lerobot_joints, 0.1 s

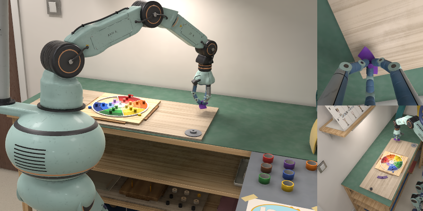R joints 36 58 60 6 55 -84, 509 -386 68, 0 0 -100, 71 71 0, 7, tips 0 -11 146, 11 6 146, -10 5 146. Torso joints 266. Base. Camera -1238 -747 734, 89 29 -36, 32 -95 2
{"j1.pos": 35.6, "j2.pos": 57.9, "j3.pos": 60.0, "j4.pos": 5.9, "j5.pos": 55.2, "j6.pos": -83.6, "grip.pos": 5, "thumb_x.pos": 0.0, "thumb_y.pos": -11.2, "thumb_z.pos": 145.9, "index_x.pos": 11.0, "index_y.pos": 6.0, "index_z.pos": 145.9, "middle_x.pos": -9.8, "middle_y.pos": 5.2, "middle_z.pos": 145.8, "t1.pos": 265.9, "forward.pos": 0.0, "left.pos": 0.0, "turn_left.pos": 0.0}

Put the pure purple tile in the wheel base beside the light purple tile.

{"j1.pos": 32.7, "j2.pos": 51.7, "j3.pos": 70.5, "j4.pos": 5.8, "j5.pos": 50.7, "j6.pos": -77.2, "grip.pos": 0, "thumb_x.pos": 0.0, "thumb_y.pos": -0.6, "thumb_z.pos": 140.4, "index_x.pos": -3.7, "index_y.pos": -2.2, "index_z.pos": 137.1, "middle_x.pos": 4.1, "middle_y.pos": -2.1, "middle_z.pos": 137.0, "t1.pos": 265.9, "forward.pos": 0.0, "left.pos": 0.0, "turn_left.pos": 0.0}
